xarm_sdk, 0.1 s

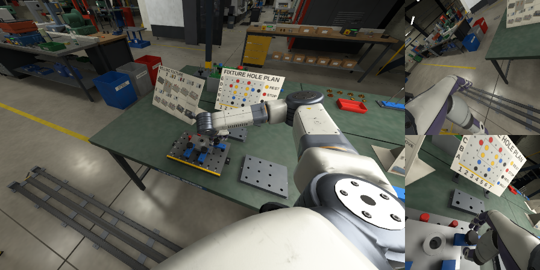R 504 -321 952, 0 0 -100, 31 -95 0, 45, tips 14 17 124, 24 77 125, 7 78 125, -10 41 62, -22 40 56. L 412 464 1216, 0 0 -100, -100 0 0, 96, tips 15 12 123, 21 -106 124, 4 -106 125, -13 -107 122, -28 -104 102. Base. Head -28 47. Camera 121 -37 1493, 61 -32 -73, -47 -88 0
right.set_servo_cartesian([503.9, -320.5, 952.1, -179.8, -0.2, 17.8])
right.set_gripper_position(401)
right.move_thumb(14.1, 16.9, 123.9)
right.move_index(24.0, 76.7, 125.1)
right.move_middle(6.5, 77.6, 125.1)
right.move_ring(-10.1, 40.9, 62.0)
right.move_little(-21.6, 40.2, 55.8)
left.set_servo_cartesian([412.1, 464.1, 1215.8, 180.0, 0.0, -90.0])
left.set_gripper_position(850)
left.move_thumb(15.0, 12.0, 123.1)
left.move_index(21.1, -105.7, 124.2)
left.move_middle(4.0, -106.2, 125.3)
left.move_ring(-12.6, -106.9, 121.5)
left.move_little(-28.2, -104.4, 102.2)
base.move(0.0, 0.0, 0.0)
head.move(-27.8, 46.6)

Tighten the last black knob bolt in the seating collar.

right.set_servo_cartesian([503.2, -321.2, 952.3, -179.8, -0.2, 42.8])
right.set_gripper_position(397)
right.move_thumb(14.3, 17.0, 123.9)
right.move_index(24.1, 77.6, 125.5)
right.move_middle(6.2, 76.3, 125.6)
right.move_ring(-10.1, 40.9, 64.0)
right.move_little(-20.7, 38.2, 58.6)
left.set_servo_cartesian([412.3, 464.0, 1216.2, 180.0, 0.0, -90.0])
